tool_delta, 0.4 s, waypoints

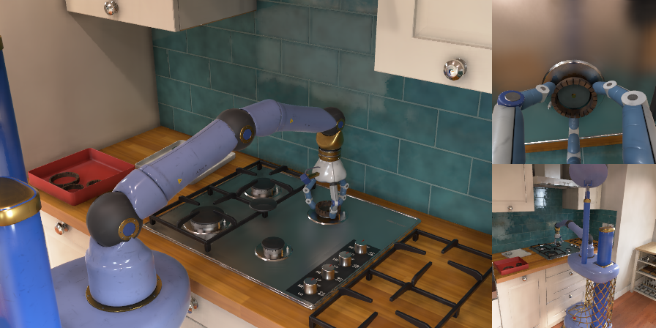R 199 858 1556, 0 100 0, -16 0 99, 64, tips 0 -40 146, 35 20 146, -34 20 146. Base. Camera 882, -1 42 91, 100 3 0

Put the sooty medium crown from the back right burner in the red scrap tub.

R500498447500500500485t500508498i489494498m509494498 B500500500
